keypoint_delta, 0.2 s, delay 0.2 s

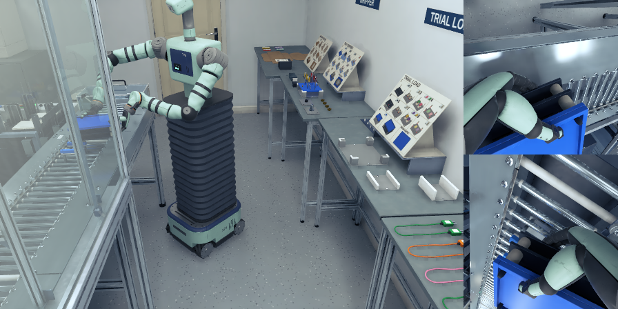R -794 707 1729, -27 2 -96, 1 100 2, 59, tips 13 8 105, 18 79 105, 3 79 105. L -624 705 1659, -71 2 -71, -1 -100 -1, 60, tips 13 -7 105, 18 -81 105, 3 -80 105. Base. Camera 877, -1 47 88, 100 3 0

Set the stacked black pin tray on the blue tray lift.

R465504463474514509474485508t502527496i499473499m500483498 L454504440482513521481483520t503475498i499529499m500515498 B500500500
